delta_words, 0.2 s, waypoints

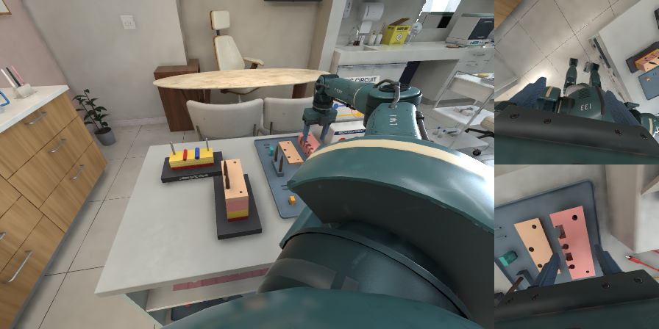R 268 420 670, 0 100 0, 99 0 16, 65. L -260 -16 -48, 0 100 0, 62 0 79, 110. Base. Head -52 40. Camera 1372, 0 64 77, 100 0 0

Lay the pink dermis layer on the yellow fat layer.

R right 1 down 12 L right 0 B500500500
